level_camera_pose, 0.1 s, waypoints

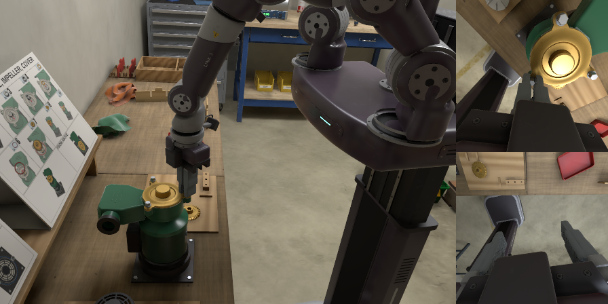R 20 341 1124, 0 100 0, -23 0 97, 94. L -60 514 707, 1 100 0, -70 1 72, 9. Base. Camera 732, 3 50 86, 100 -6 0
R505585531500600500477500597094 L485628427501600500430501572009 B500500500

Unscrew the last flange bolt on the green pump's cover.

L485628427501600500404501530000 B500499500
